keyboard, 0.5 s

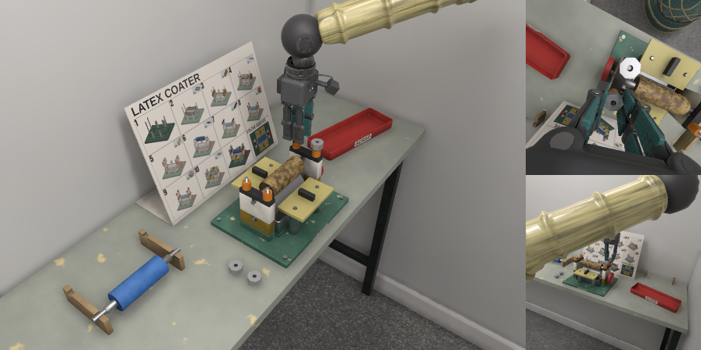R 80 614 913, 0 100 1, -50 1 -86, 24. Base. Camera 792, 0 63 77, 100 0 0

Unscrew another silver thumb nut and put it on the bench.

> r1 w1 e13 z15
